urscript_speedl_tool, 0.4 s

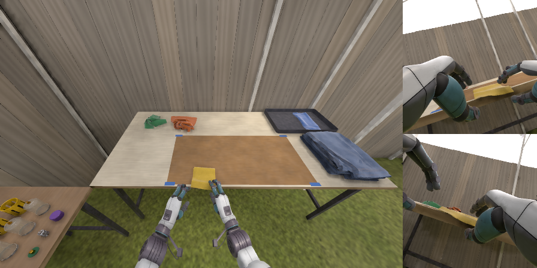R 61 769 345, -38 54 75, 0 -81 59, 53, tips 22 50 152, 29 123 154, 6 123 154. L -78 718 306, 40 57 72, 0 79 -62, 62, tips 21 -17 153, 30 -99 155, 6 -99 154. Base. Head 0 42. Camera 1552, 0 67 74, 100 0 0

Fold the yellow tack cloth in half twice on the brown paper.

speedl(in_tool([-0.008, 0.037, 0.019, 0.00, 0.00, 0.00]), a=5) # right
rq_move(142) # right
set_thumb([0.000, 0.000, 0.000]) # right
set_index([0.000, 0.000, 0.000]) # right
set_middle([0.000, 0.000, 0.000]) # right
speedl(in_tool([0.000, 0.000, 0.000, 0.00, 0.00, 0.00]), a=5) # left
rq_move(122) # left
set_thumb([0.000, 0.000, 0.000]) # left
set_index([0.000, 0.000, 0.000]) # left
set_middle([0.000, 0.000, 0.000]) # left
set_base([0.000, 0.000, 0.000])
set_head([0.00, 0.00])
